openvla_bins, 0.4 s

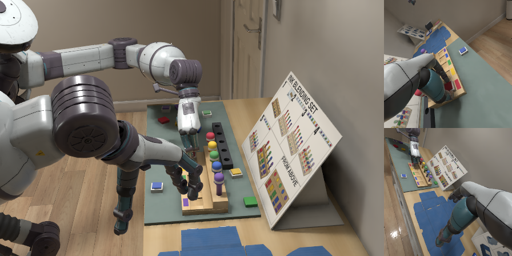R -63 133 750, 3 88 47, 74 -34 59, 119, tips 21 -14 152, 30 130 154, 6 130 155. L -5 76 1361, 11 88 47, -10 -46 88, 16, tips 20 -32 154, 23 -83 155, 8 -54 83. Base. Camera 763, -3 -88 -48

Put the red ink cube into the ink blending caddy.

128 128 128 128 128 128 255 128 128 128 128 128 128 128 128 128 129 128 128 126 127 130 37 127 133 129 127 124 129 128 128 128 128 128 128
